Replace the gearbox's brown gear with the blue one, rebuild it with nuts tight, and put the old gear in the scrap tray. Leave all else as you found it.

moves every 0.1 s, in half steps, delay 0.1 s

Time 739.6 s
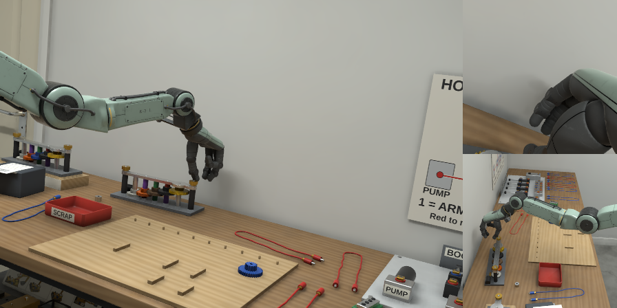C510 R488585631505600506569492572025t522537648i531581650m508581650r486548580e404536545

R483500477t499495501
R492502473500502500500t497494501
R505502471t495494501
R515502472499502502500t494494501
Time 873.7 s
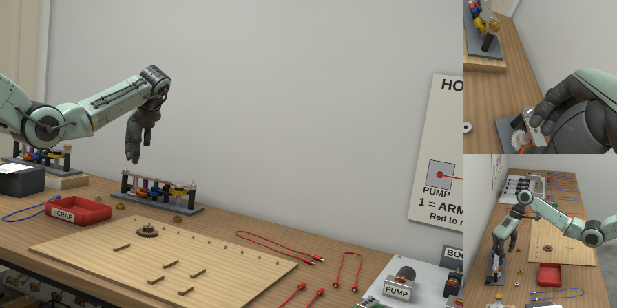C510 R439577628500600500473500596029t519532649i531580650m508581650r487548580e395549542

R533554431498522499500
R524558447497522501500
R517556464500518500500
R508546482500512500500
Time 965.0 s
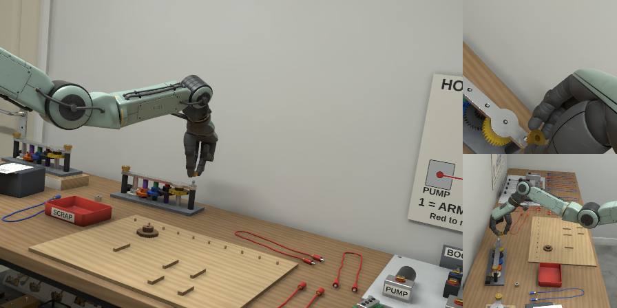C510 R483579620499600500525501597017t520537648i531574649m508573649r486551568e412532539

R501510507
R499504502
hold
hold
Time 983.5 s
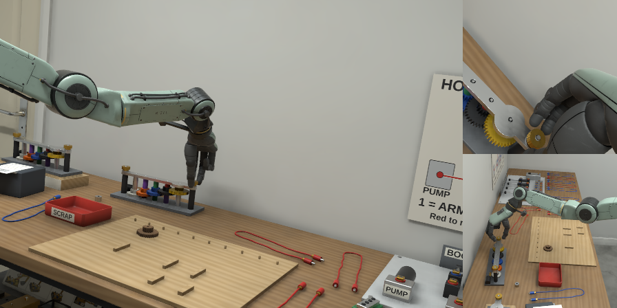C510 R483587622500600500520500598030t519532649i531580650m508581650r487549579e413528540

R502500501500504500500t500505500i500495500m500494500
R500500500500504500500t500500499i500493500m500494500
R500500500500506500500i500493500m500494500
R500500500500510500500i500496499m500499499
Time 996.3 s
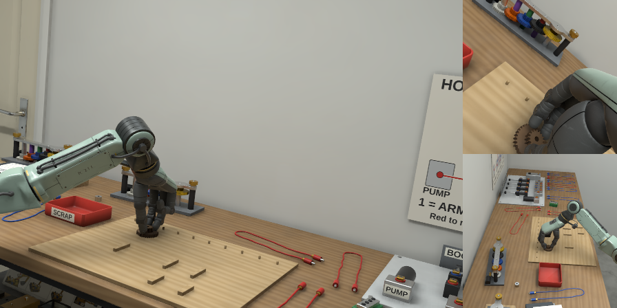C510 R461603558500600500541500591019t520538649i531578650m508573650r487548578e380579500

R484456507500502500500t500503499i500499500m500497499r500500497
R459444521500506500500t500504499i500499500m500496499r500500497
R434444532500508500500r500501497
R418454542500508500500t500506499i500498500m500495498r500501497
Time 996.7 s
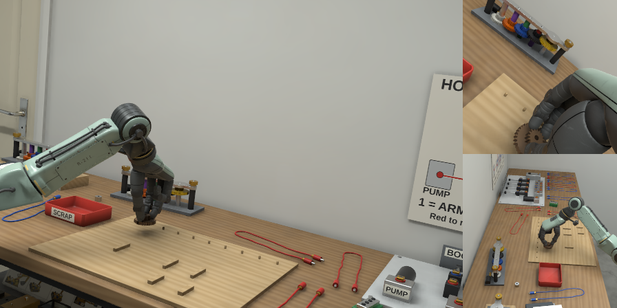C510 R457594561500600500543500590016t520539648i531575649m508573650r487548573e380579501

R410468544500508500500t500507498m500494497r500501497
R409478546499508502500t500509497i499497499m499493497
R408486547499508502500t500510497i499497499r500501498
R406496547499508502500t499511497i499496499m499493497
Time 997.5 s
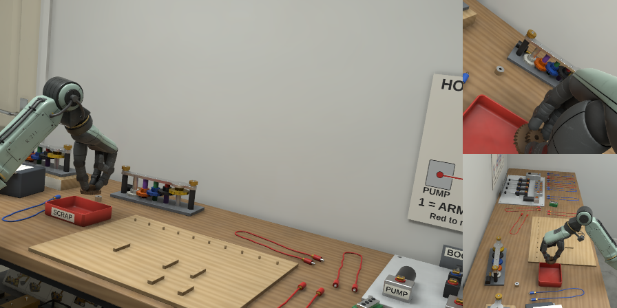C510 R417587580500600500555500584014t520540648i530574649m507572649r487552568e359585505

R481526510
R495516502
hold
hold
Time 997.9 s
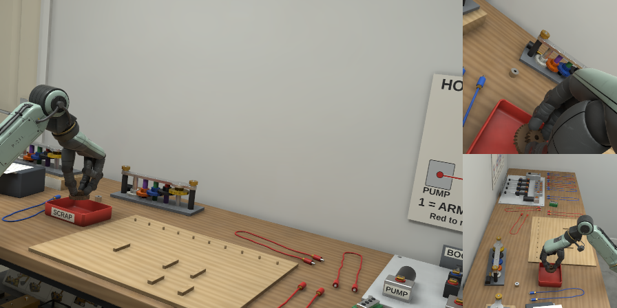C510 R411592583501600500556500583014t520540648i530574649m507572649r487552568e354587503

hold
R501516503
R503534504
R502542501
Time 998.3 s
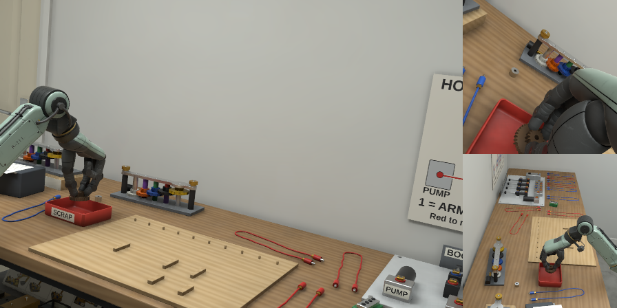C510 R411594583500600500556500583014t520540648i530574649m507572649r487552568e354587502

R500542500
R498532499500502500500
R500522500
R500510500
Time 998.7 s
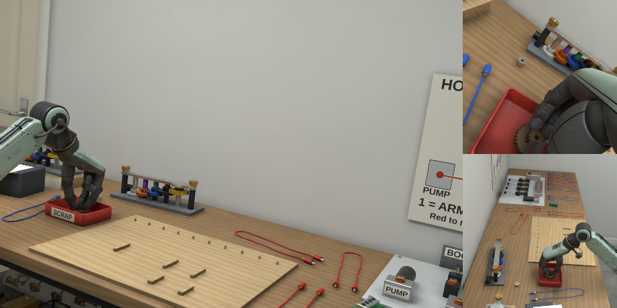C510 R412603583500600500557500582014t520540648i530574649m507572649r487552568e351588499

hold
R500500500t498510497m500494498
hold
Rt499508498i500497499m500495498
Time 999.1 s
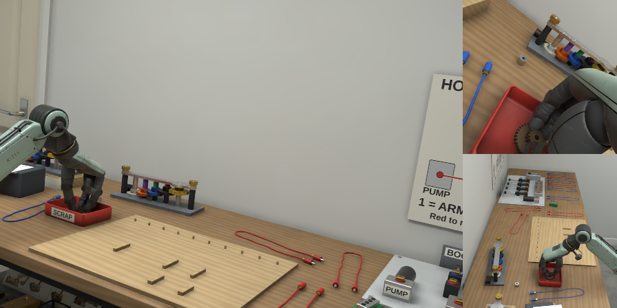C510 R412604584500600500557500582014t520540648i530574649m507572649r487552568e350588498

Rt500502499i500499499m500498499
Rt501500500i500501500m500500499
Rt501500500
Rt501500500i500501501m500501500
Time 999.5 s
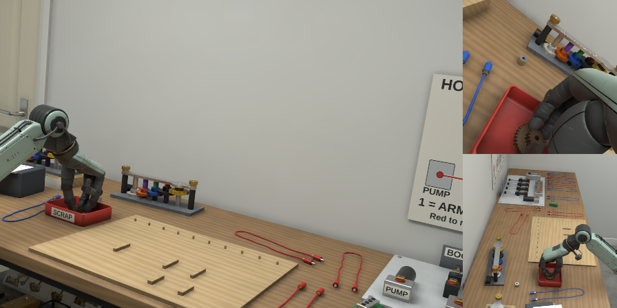C510 R412604584500600500557500582016t519538648i530574649m507573650r487552568e350588498

Rt500499500i500502500m500501500
Rt500497500i500503500m500503500
Rt500492500i500507500m500508500r500498503
Rr500497507
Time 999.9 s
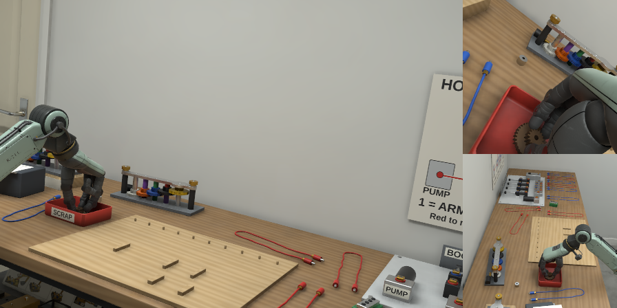C510 R412604584500600500557500582020t520537649i530576649m507575649r487552568e350588498

Rr500497508
Rm501502500r500499507
Rr500500505
R500496500r500500503
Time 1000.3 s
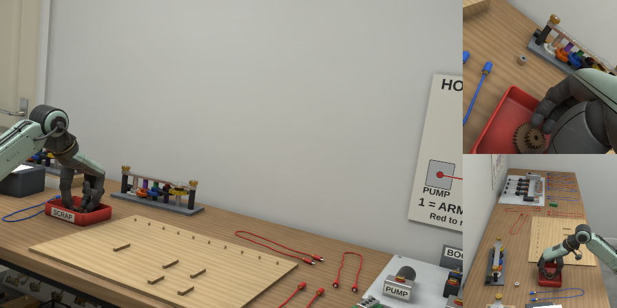C510 R412604584500600500557500582033t520530648i530582650m508582650r487549576e350588498

R500480500
R498460499
R496438495r500500501
R490420490
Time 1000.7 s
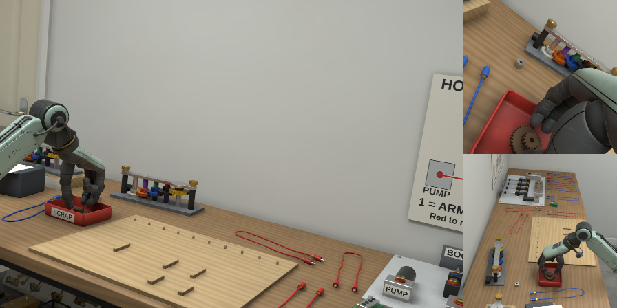C510 R411599583500600500557500582034t520530648i530582650m508583650r487549579e352588500

R477416476
R465422465
R459440459
R459456459
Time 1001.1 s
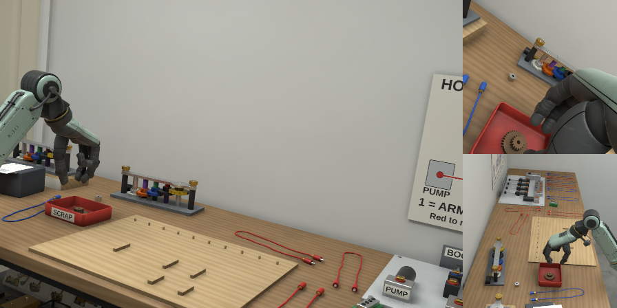C510 R407582579501600501557499582034t520530648i530582650m508583650r487549580e355586504

R468480467
R479498480
hold
R498500499
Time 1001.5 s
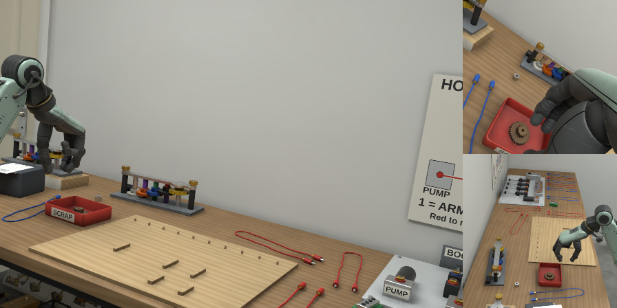C510 R400576571501600500557499582034t520530648i530582650m508583650r487549580e353587502

R500500500
hold
hold
hold
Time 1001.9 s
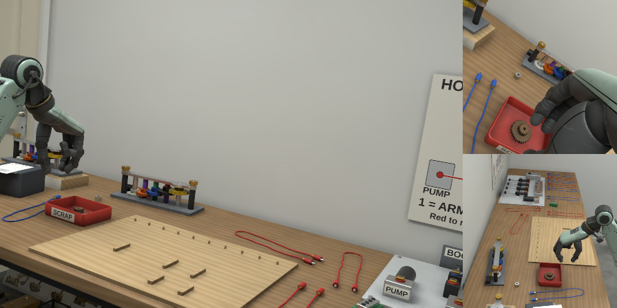C510 R399576571500600500557500582034t520530648i530582650m508583650r487549580e353587502

hold
hold
hold
hold
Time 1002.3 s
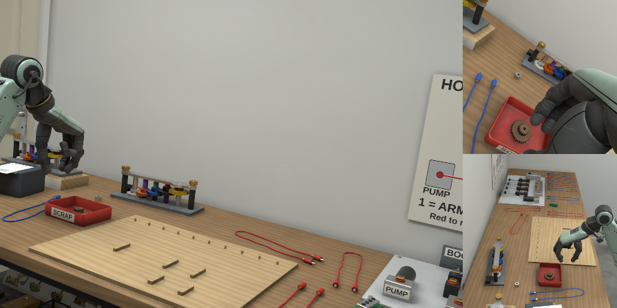C510 R399576571500600500557500582034t520530648i530582650m508583650r487549580e353587502

hold
hold
hold
hold
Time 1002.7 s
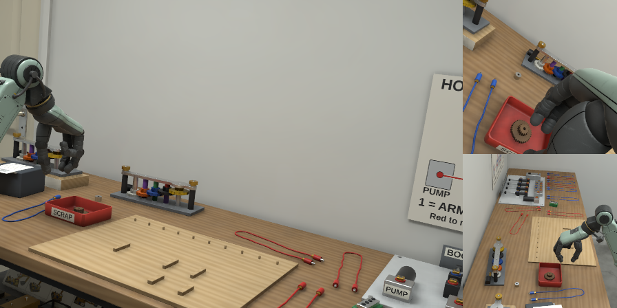C510 R399576571500600500557500582034t520530648i530582650m508583650r487549580e353587502

done
